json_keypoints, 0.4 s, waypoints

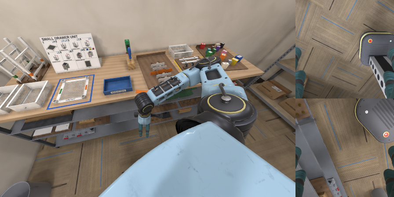R 294 -193 844, 0 0 -100, -70 71 0, 112, tips 19 -66 131, 19 66 131, -19 66 131, -19 -66 131. L 377 426 1142, 0 0 -100, 0 -100 0, 112, tips 19 66 131, 19 -66 131, -19 -66 131, -19 66 131. Base. Head -41 53. Camera 108 -48 1403, 45 -40 -80, -66 -75 0
{"right": {"points": [294.2, -192.9, 963.9, 340.6, -239.6, 843.9, 247.9, -146.1, 843.9], "thumb": [18.6, -66.0, 130.9], "index": [18.6, 66.2, 130.8], "middle": [-18.6, 66.0, 130.9], "ring": [-18.6, -66.0, 130.6]}, "left": {"points": [377.3, 426.5, 1262.2, 377.1, 360.5, 1142.3, 377.1, 492.2, 1142.1], "thumb": [18.6, 66.1, 131.1], "index": [18.6, -66.1, 131.0], "middle": [-18.6, -66.1, 131.0], "ring": [-18.6, 66.1, 131.0]}, "base": [0.0, 0.0, 0.000], "head": [-0.724, 0.921]}

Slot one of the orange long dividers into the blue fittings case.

{"right": {"points": [316.2, -231.0, 964.5, 336.8, -280.2, 838.4, 286.3, -159.3, 851.8], "thumb": [18.6, -66.1, 131.0], "index": [18.6, 66.0, 130.6], "middle": [-18.6, 66.1, 130.9], "ring": [-18.6, -66.1, 130.6]}, "left": {"points": [377.4, 426.6, 1262.1, 377.2, 360.5, 1142.2, 377.3, 492.2, 1142.0]}, "head": [-0.721, 0.920]}
